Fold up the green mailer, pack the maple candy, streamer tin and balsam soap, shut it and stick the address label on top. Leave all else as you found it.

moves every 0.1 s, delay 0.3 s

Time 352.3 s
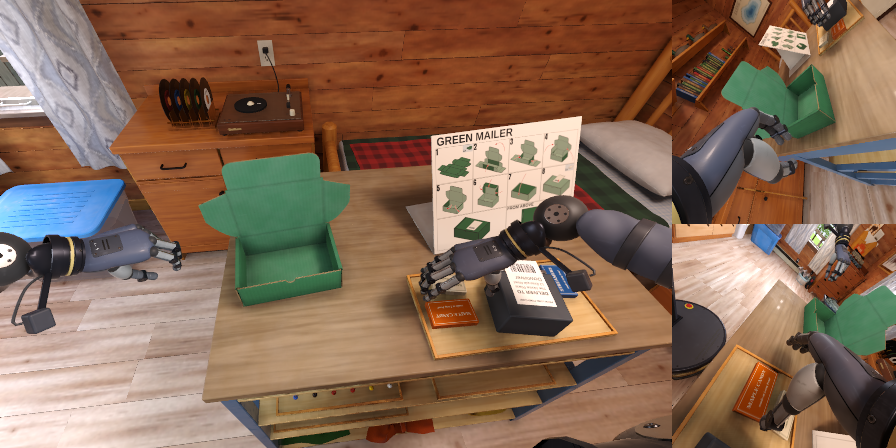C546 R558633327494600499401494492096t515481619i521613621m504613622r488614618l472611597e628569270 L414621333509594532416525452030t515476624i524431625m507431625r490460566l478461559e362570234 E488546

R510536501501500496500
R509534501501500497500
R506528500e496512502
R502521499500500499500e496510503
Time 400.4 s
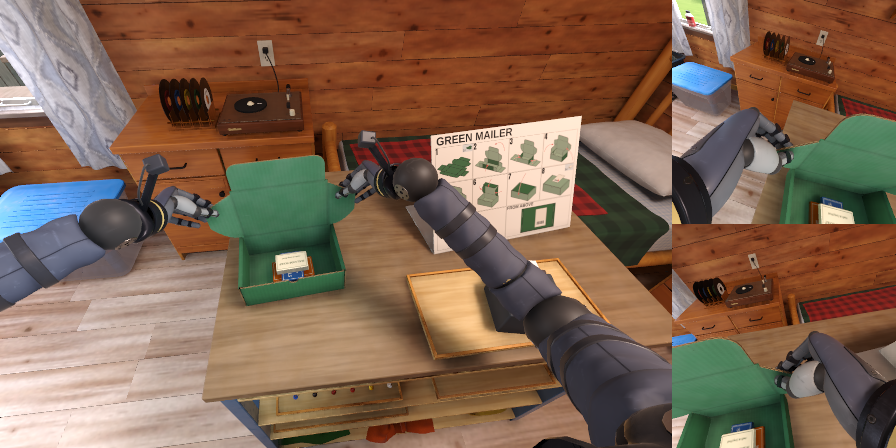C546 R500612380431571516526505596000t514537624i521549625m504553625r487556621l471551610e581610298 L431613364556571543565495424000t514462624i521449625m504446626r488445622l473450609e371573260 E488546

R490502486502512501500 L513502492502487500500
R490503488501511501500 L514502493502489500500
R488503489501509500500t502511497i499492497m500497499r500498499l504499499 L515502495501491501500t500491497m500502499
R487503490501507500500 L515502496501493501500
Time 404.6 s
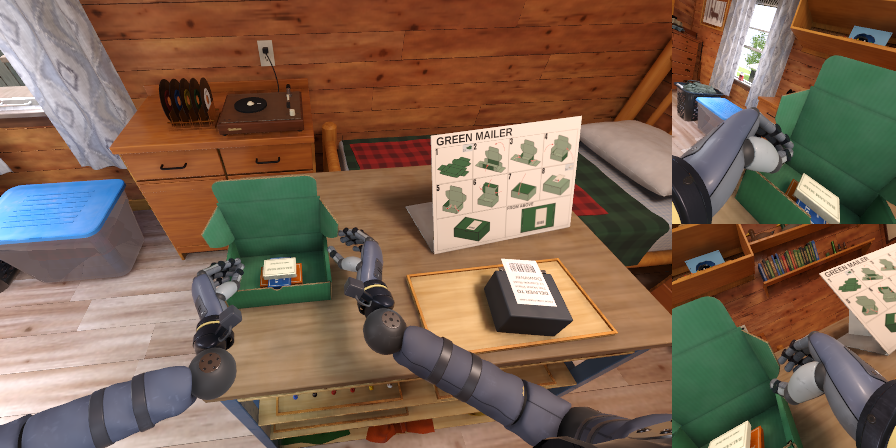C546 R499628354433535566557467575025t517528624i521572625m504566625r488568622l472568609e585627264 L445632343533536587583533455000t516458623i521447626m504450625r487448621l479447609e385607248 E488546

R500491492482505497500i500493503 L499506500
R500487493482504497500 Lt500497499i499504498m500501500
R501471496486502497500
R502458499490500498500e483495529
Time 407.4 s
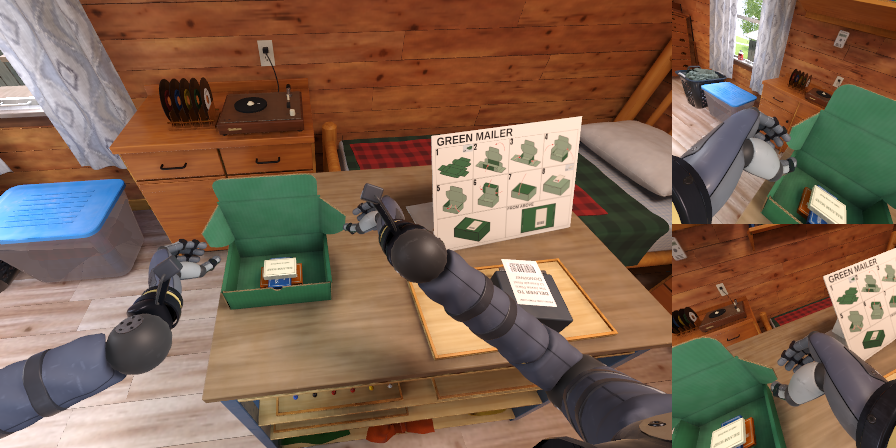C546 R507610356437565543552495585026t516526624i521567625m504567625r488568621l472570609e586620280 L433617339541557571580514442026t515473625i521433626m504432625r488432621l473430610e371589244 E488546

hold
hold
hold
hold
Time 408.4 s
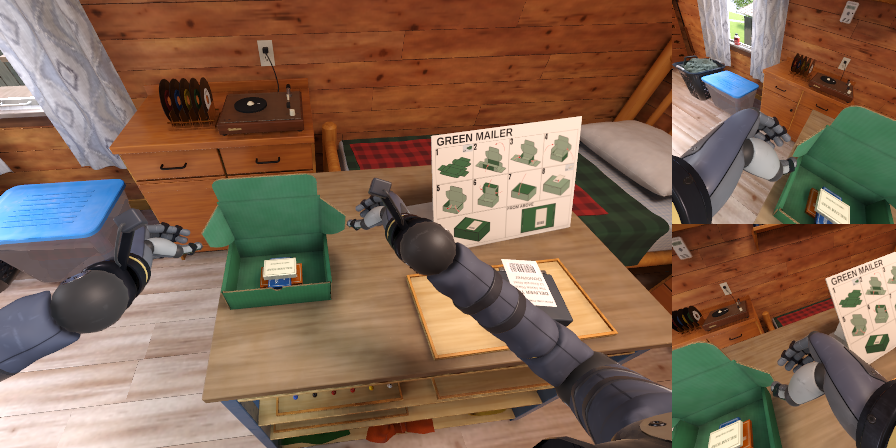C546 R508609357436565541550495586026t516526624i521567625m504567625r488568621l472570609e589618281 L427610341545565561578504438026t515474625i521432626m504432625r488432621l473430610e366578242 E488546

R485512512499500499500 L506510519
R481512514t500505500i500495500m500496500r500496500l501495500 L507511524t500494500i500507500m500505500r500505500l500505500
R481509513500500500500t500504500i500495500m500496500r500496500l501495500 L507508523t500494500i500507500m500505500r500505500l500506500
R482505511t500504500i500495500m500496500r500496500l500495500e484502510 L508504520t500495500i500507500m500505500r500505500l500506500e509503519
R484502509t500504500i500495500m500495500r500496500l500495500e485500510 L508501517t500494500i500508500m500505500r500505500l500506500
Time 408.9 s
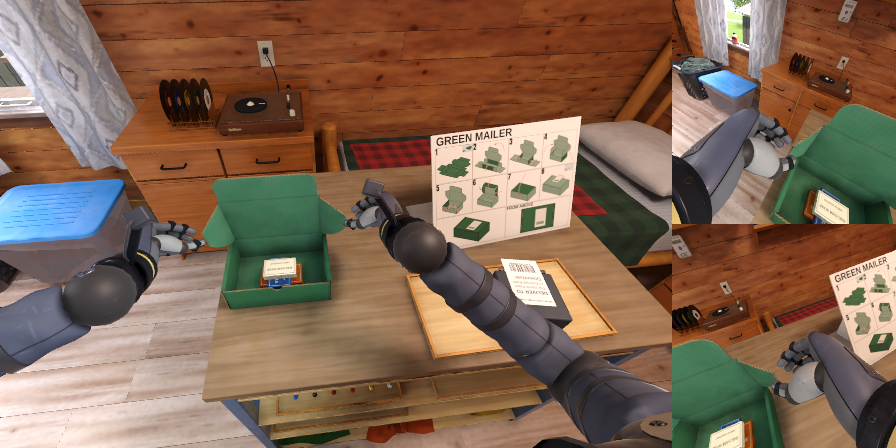C546 R505612359437566541550495586020t515529624i521564625m504565625r488565621l472566609e585619282 L428612346546565561578504437017t515469625i521438626m504436625r488436622l473434610e367580246 E487546

R491499505t500505500i500495500m500495500r500496500l500495500e490500506 L505499510t500494500i500504499m500505500r500505500l500506500
R497500502t500505500i500494500m500495500r500496500l500495500e496500502 Lt500497500i500502499m500505500r500505500l500506500
Rt500505500i500499500m500495500r500496500l500495500 L501500500t500499499m500506500r500505500
Rt500505500m500495500r500496500l500496500 Lt500494498i499506498m500500499r500508500l500506499
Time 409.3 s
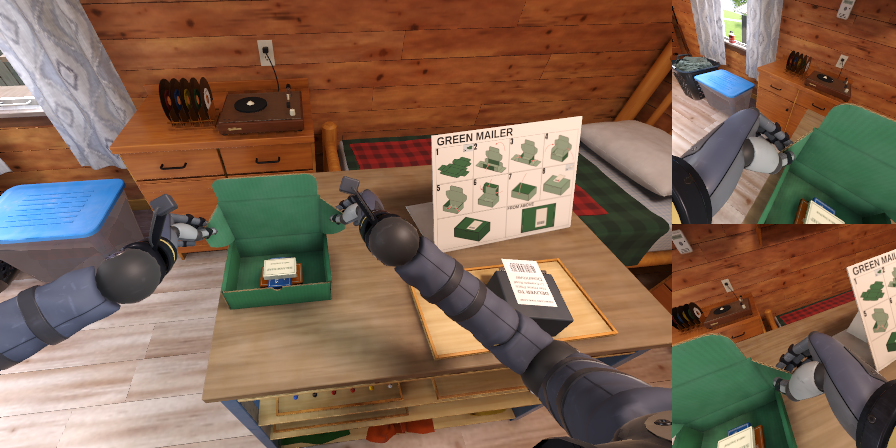C546 R498614364436566541550495586009t515534624i521558626m504560625r488560621l472560609e578620286 L432615354546565561578504437005t515463625i521445627m504442626r488441622l473441610e371582253 E488546

Rt500501499i500497499m500499500r500495500l500496500 Lt501488496i499509497m500500498r500506500
Rt500506498i500494499m500499499r500493500l500496500 Lt501483494i499511496m500501498
R500500499500501500500t501511496i500492498m500498498r500498500 Lt501483494i499511496m500502499r501503499
R499500499500502500500t502516494i499492497m500497498r500499499 L501500499
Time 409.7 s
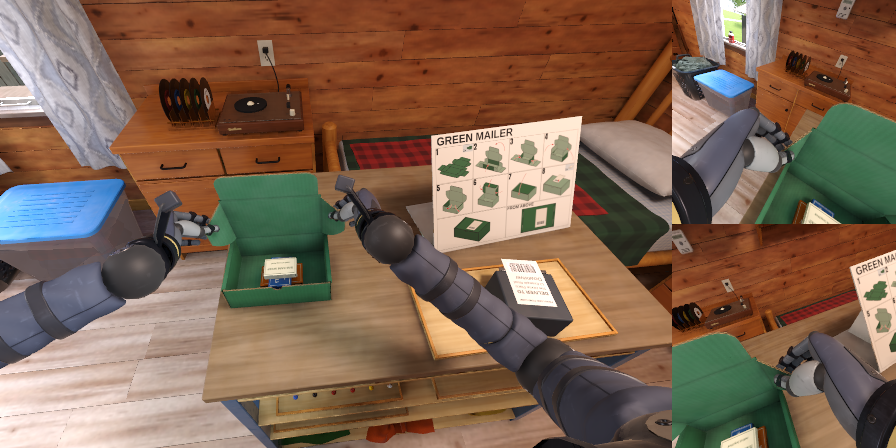C546 R497614365437566541550495586001t515539625i521555626m504555626r488555621l472554609e577620286 L432615355546565561578504437001t515462625i521445626m504447626r487448622l473447609e372583254 E488546

Rr500498499
Ri499491497r500498499l500499500 Li499512496r500503498
Rm501497499
hold
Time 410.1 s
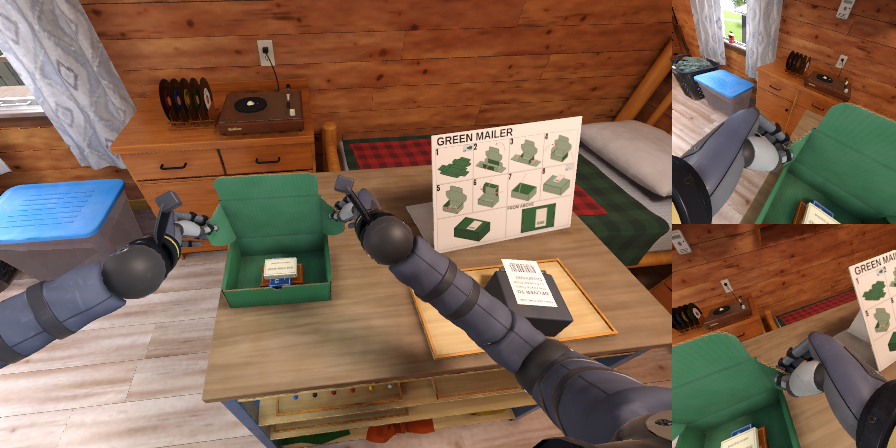C546 R497614364437566542551495586000t515539624i521553626m504554625r488553622l472550609e577621286 L432615355545565561578504437000t515460625i521445626m504447624r488451622l473450609e372583254 E488546

R500499503498500500500t501514495 L500499502498500500500t501485495i498511496
R499497508494500500500 L500497507495500500500
R498496513491501499500t501513496i499492497m500498499 L499495511493500499500t501486495i499510496r501502499
R497495514490502499500 L499495513492499499500
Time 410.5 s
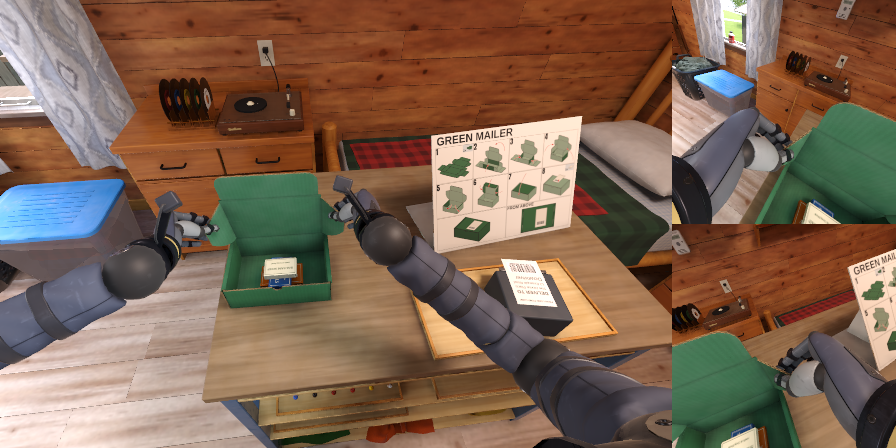C546 R497614365437566542551495586000t515540624i521553626m504554625r487553622l472549609e576621286 L432615355545565561578504438000t515460625i522445627m504447624r487451622l473450609e372583254 E488546

R494495511491505499500t501512496i499493497 L500495513491499499500t501487495
R491496504493508499500 L502495512491499499500
R488497498495510498500 L505496509493498500500
R487498494498510498500 L510497503497496500500
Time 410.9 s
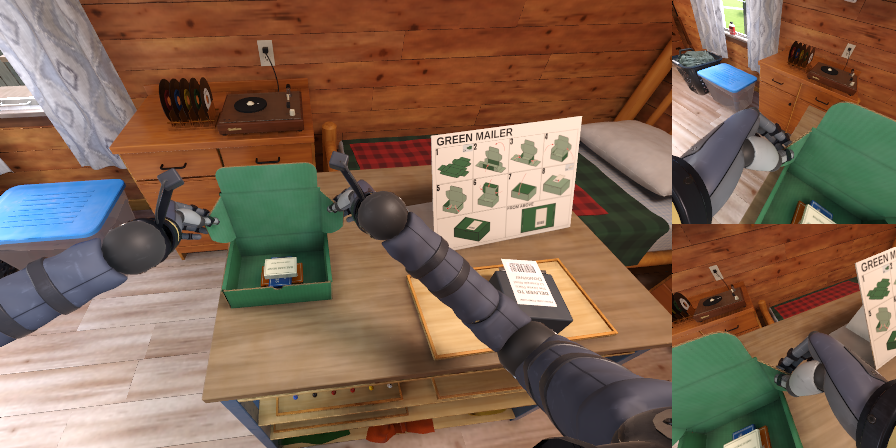C546 R496613369439571535553505584000t515539625i521553626m504554625r487553622l472549609e572618292 L432613359546570554579497438000t515460625i521445626m504447624r488451621l473450609e373580259 E488546

R485498493500509499500e479499505 L514498500499495500500r500501500
R484500494501507500500 L517499499500496501500t500488496
R483500495501505500500 L518499500501497501500
R482501495502504500500 L519501499503498500500t497489496
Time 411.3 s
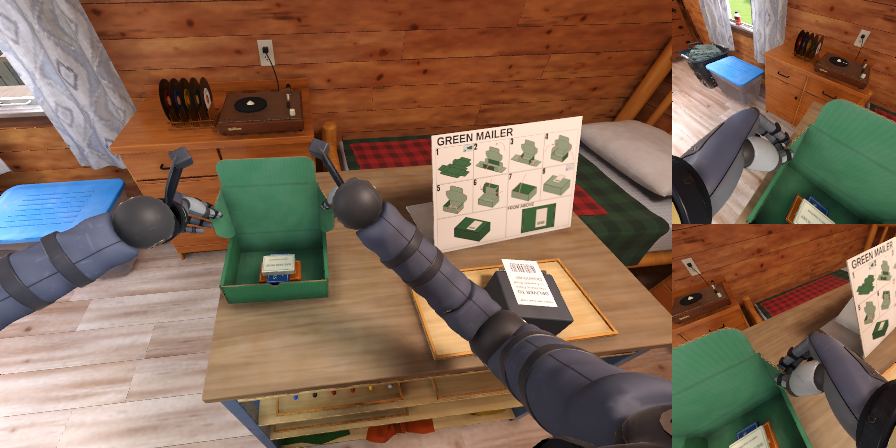C546 R492612369446575539565508575000t515540624i520556626m504553625r488551621l472549609e562617296 L433612362543575551582491443000t516460625i521443627m504447624r488453621l473450609e377578265 E488546

R483501495503502500500 L517501499504500500500
Rt497510496i501485495m500498499 Lt493489496
Rt495509497
L509501500500503498500
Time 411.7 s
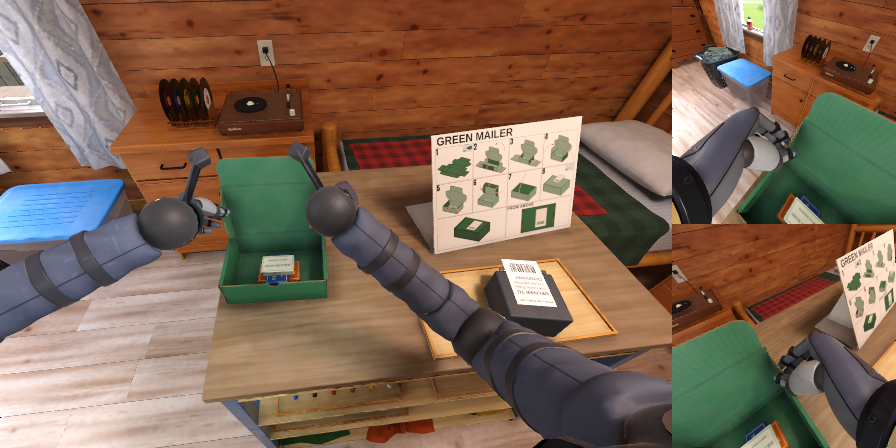C546 R488612368451574546573506569002t518540624i520561628m504555625r488551621l472549609e555617297 L437612362537574555586494449004t520460625i521438628m504446625r488453621l473450609e381580269 E487546

hold
hold
R493504490506498502500t493510496i500481494 L510505494507505500500t491488495i500520494r500501500
R493509483512499503500t493511496m500497499 L511510488514506500500t491487495i500521494e493512484
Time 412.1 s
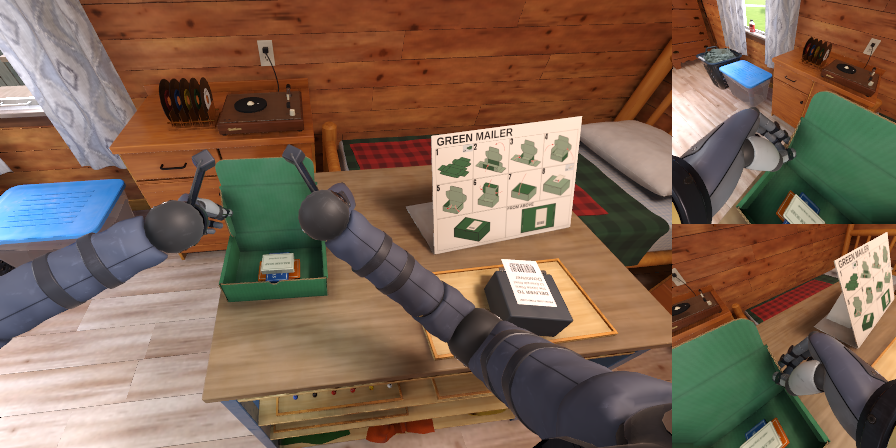C546 R487612368452574547573505568003t519541624i521562628m504555625r488551621l472549609e553618297 L438612362536574556587495451005t520460625i521436628m504445625r488453621l473450609e382581270 E488546

R493511479514498502500i499480494 L512512482515506500500
R493512479514497502500 L512513482513505500500
R494514481513497502500 L511514484512505500500m500504498
R495516483512496502500t493510495e518509482 L510515485512505500500
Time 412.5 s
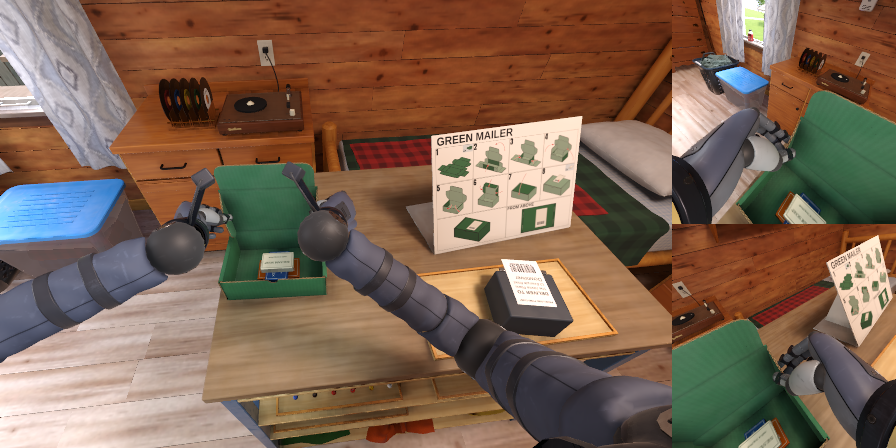C546 R487614364452568555575498566003t518541624i521563628m504555625r488551621l472549609e555620294 L438614359536568564586502449005t519460625i521435629m504445625r488454621l473450609e380583267 E488546

R497517484512495502500e521507484 L508515486512506500500
R499517486510495501500e521505484 L507515487511506500500
R498513490506495501500e513503489 L507511492
L507504497502505500500
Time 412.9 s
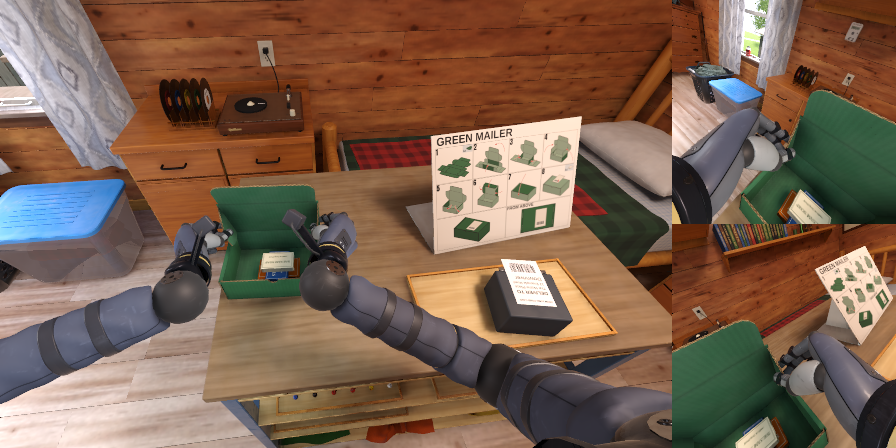C546 R487618358451556567575487565004t517540624i520563628m504556626r488551621l472549609e562625286 L439619353536556575585513450005t518460625i522434629m504446625r488454621l473450609e379590260 E488546

hold
R494504499499497500500
hold
R495504498 L508501500501504499500
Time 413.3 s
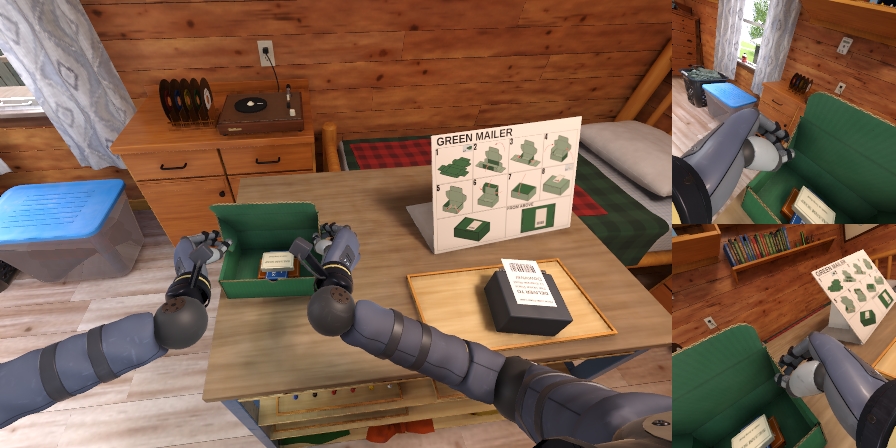C546 R489621355449549571574482565003t515540624i520562628m504555626r488551621l472549609e567626282 L438622351537550578584518449005t517460625i522435629m504446625r488454621l473450609e378593255 E488546

R499508497502495500500 L509505497504504500500
R503512495506493500500t497511497 L510509494506504501500m501502499
R506515495507492500500 L511511492507504502500
R507516497506492500500 L512512491508504502500
R507516500506491499500 L512512492508502502500e508518491
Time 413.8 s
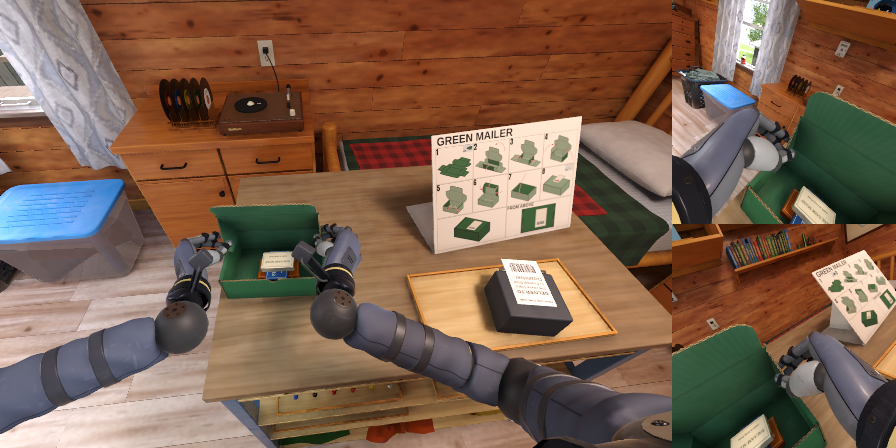C546 R489621355449548571573480566003t515540624i520561628m504555626r488551621l472549609e569626281 L438622350537548579584519449005t517460625i522435629m504446624r488454621l473450609e378594254 E488546

R507515502506490499500t497514495m500499500 L512512492507501502500e510519491
R506515503505490499500 L511512493505501502500e510516493
R506516502504490499500 L510513494504501502500e509513496
R505518501502491499500t497514495m500496498 L509513495503500501500e508511498
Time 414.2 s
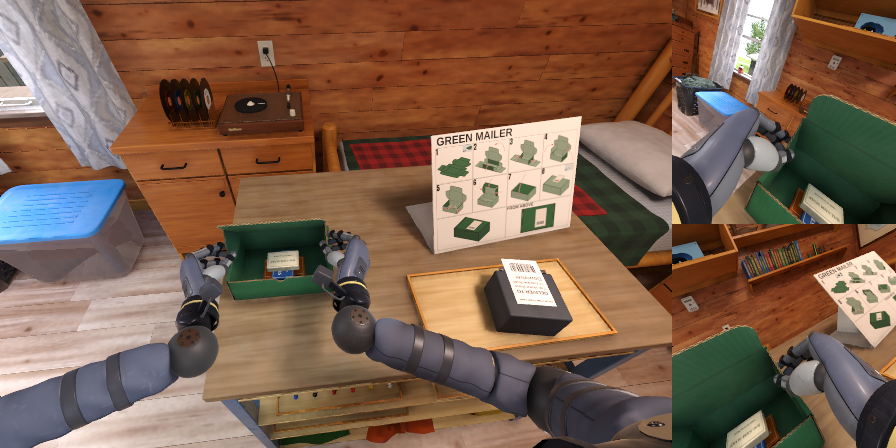C546 R493626354442539572566471569005t515538625i521561628m504554625r488551621l472549609e578625278 L441627347535540585583528452004t516461625i523437628m505446624r488454621l473450609e380600251 E488546

R505518502500494499500 L508514495501500501500e507508499
R503514502499496499500 L506510498t497485495i497520493
hold
Rt496517494i499482494m501500500 Lt498484494m499500500
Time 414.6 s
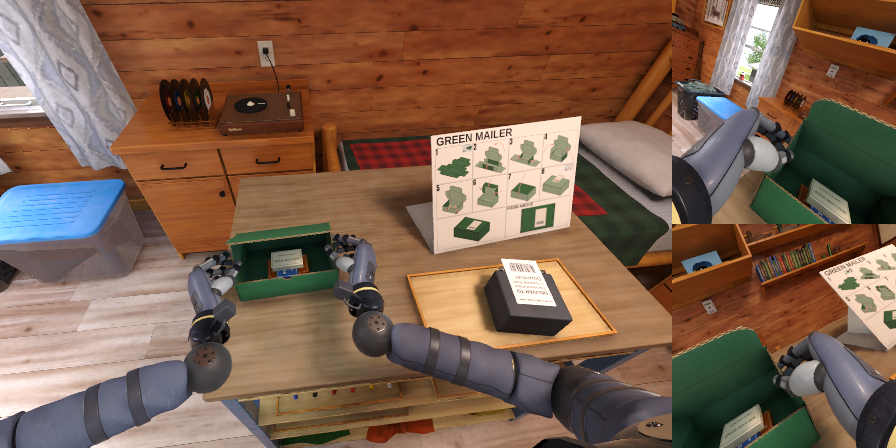C546 R496630355435534568559467574005t516536626i521561628m504553625r488551621l472549609e586622277 L443631344532535588584532456005t514462625i523438628m505446624r488454621l473450609e384606249 E488546

hold
Rt496513496i500486496 L502503500t499487496i499515496
R500505499t499504499i500495499m499500500 L502503499t500496499i500505499m501500500
Rt500499500i499501500m499500500r500501500l500501500 L501502498t500501500i500499500m501499500r500499500l500499500
R501503498t499498500i499502500m499502500r500503500l500503500 L501502497499501500500t500502500i500498500m501498500r500498500l500498500
R502502497t498497500i499503500m500504500r500504500l500504500 L500501497t499503500i500497499m500496500r500496500l500496500
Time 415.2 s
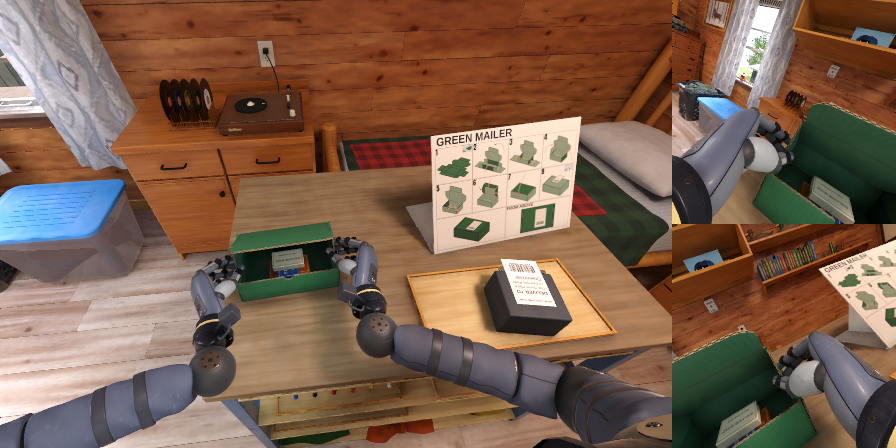C546 R496632355434534567558467574005t516536626i521560628m505552625r488551621l472549609e588622276 L443633344532535588584533457005t514463625i521439628m504447624r488453621l473450609e385607249 E488546

R504500496t498496499i500503499m500505500r500505500l500505500 L499500495t499504500i500497499m500495500r500496500l500495500
R505498495t498490499i500511499m500512501r500511500l500514500 L497498493t500510499i499490498m500487501r500483500l499486500
R507497494t499484498i500512498m500515500r500516501l500519501 L495497491t501509499i499492499r500486500l499484501
R510497494t499480499i500515498m500523500r500525501l501522501 L492497491t501506499i500498498m499493501r500491499
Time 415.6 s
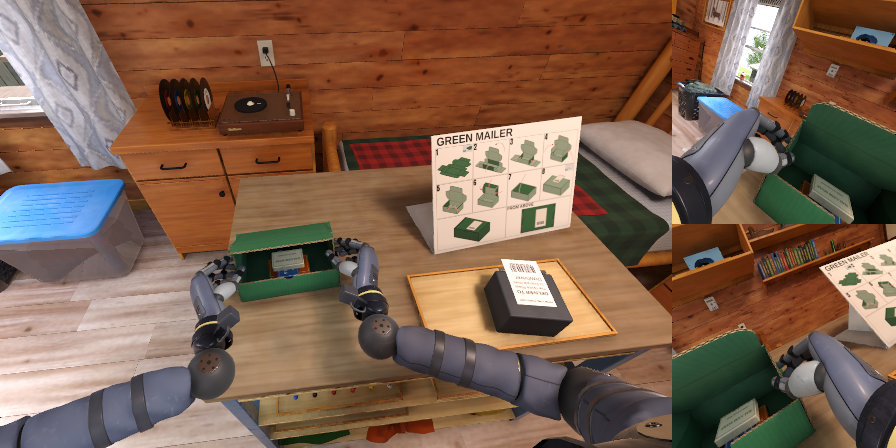C546 R497633354434535566557467575010t517533626i521563628m503553625r488553621l472551609e589621275 L444633342532535588584533456010t514465626i522436628m505446624r488452621l473449609e385607248 E488546

R519495496i500513498r500520501l500517500e519489498 L484495489m499498500r500493500l500493500
R526495498500499499500t500492500i500509499m500513500r500512500l501512499e526483499 L478492487i500503499
R521496502500494495500r500505499l500508499 L486484481500503503500m500499500
R512499506499489490500l500505499 L499476475499506507500
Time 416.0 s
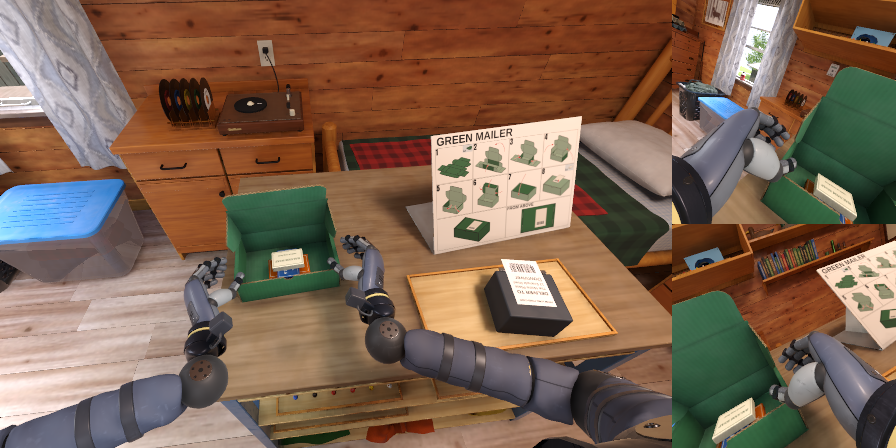C546 R500632352433536566557467575041t515517624i521576626m503572625r488572622l472572610e592620274 L442632339533536587583533456029t514475625i521428626m505433625r488436621l472432610e382606245 E488546

R507501508499486488500r500501500l500503500 L507472471499507509500e483479487
R506501508500486488500 L509471473499507509500
R506501508500486487500 L514470478500508510500t500499500
R506501508499486487500 L519469485500508510500
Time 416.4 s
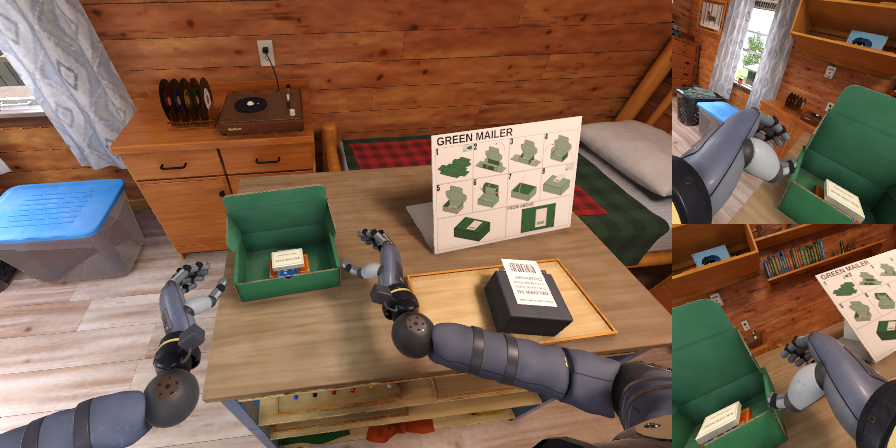C546 R508630352431541560548464580060t515509624i521584625m503584625r488584621l472585609e603611275 L436625331534538586580536452029t515475624i521431625m504432625r488431621l472429609e374599238 E488546

R506501508499486487500 L525470494499508510500
R506501508500486488500 L529471501499508509500e504498521
R506501508500486488500 L531472504499508509500e507500527
R506501508499486487500 L531473506500507509500e510500531
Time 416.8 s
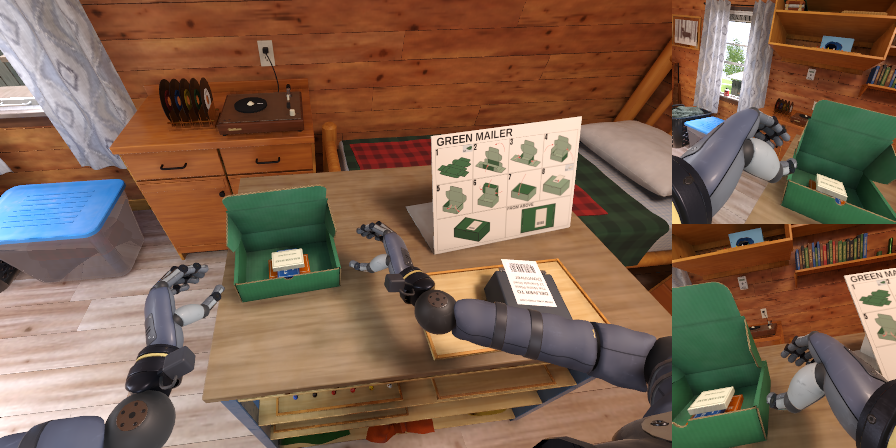C546 R510632355429554545523457588060t515509624i521585625m503585625r487585622l472587609e610601280 L442613321537544582568546443028t515475624i521431625m504432625r488431621l472429609e370593235 E488546

R506501507499486487500 L531475509500507509500
R506501507500486488500 L531477513499507509500
R505501507500486488500 L531480519499508509500
R505501508500486487500 L530483523499508509500e517491537
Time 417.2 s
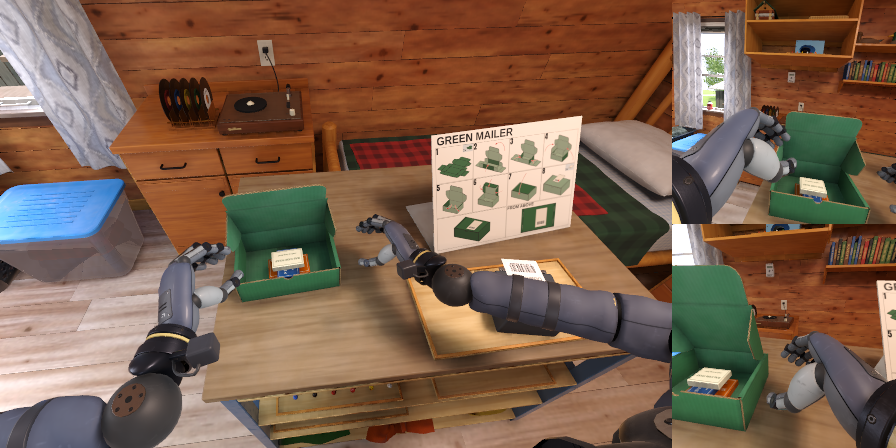C546 R513633358433567530496456590060t515509624i521585625m503585625r487585622l472587609e614590284 L455601322540551577555554436028t515474624i521431625m504432625r488431621l472429609e373592245 E488546

R505501508499486487500 L529485525499507509500e518487537
R505501508499486487500 L529486526499507509500e519486536
R504500507500487488500 L529486526500507508500e520485533
R504501507500487488500 L529486525500507508500e520483531
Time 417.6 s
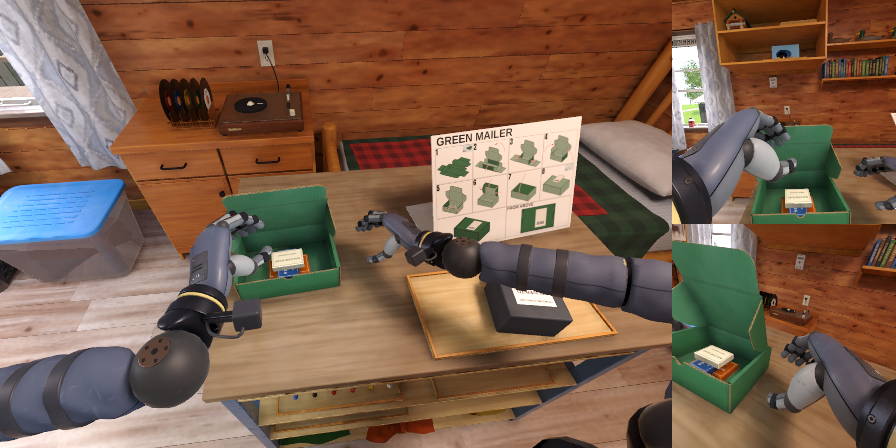C546 R515634360441579517470459586060t515509624i521585625m503585625r487585622l472587609e614579292 L468593330541557571539560430028t515474624i521431625m504432625r488431621l472429609e380591261 E488546

R504501507499486487500 L530486525499507509500
R505501507500487487500 L528487524499507509500
R504500505500492492500 L517491515
hold
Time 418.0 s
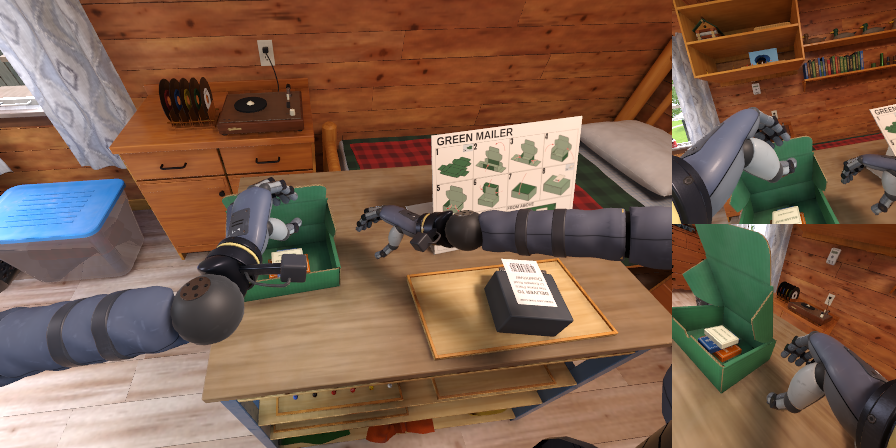C546 R517635363454588506447467578060t515509624i521585625m503585625r487585622l472587609e610562302 L481587340540563567524563426028t515474624i521431625m504432625r488431621l472429609e388584275 E488546

hold
hold
hold
hold
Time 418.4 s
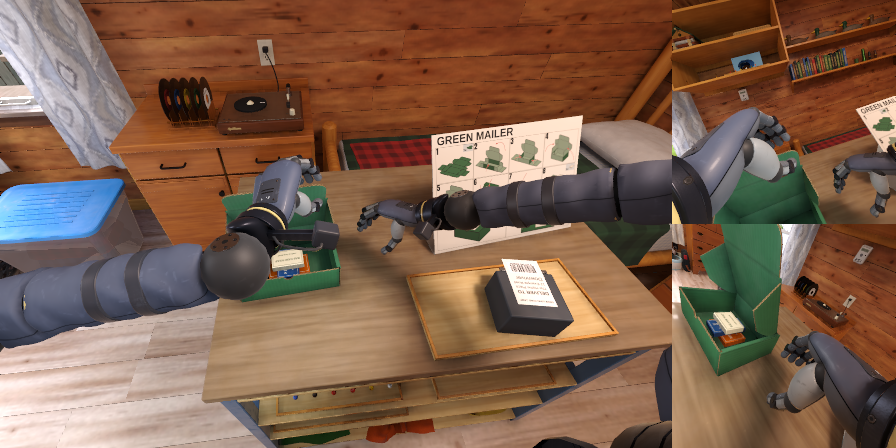C546 R519635365464593501434474571060t515509624i521585625m503585625r487585622l472587609e604551307 L488584347539567564514564424028t515474624i521431625m504432625r488431621l472429609e394579282 E488546

R500501501 L500501501
hold
R499500500 L499500500
hold
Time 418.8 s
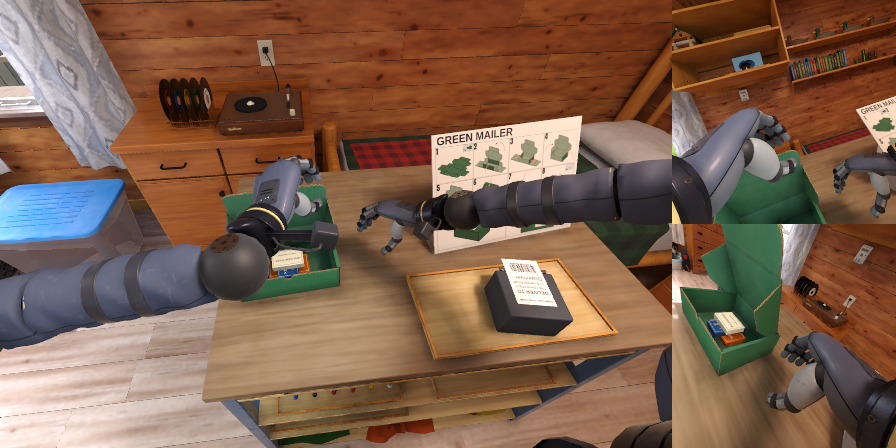C546 R519635365464593501434474571060t515509624i521585625m503585625r487585622l472587609e604551308 L488584347539567564515564424028t515474624i521431625m504432625r488431621l472429609e394580282 E488546

hold
hold
R490505513 L499501505498500500500
R479511526500499500500 L498502511496500500500
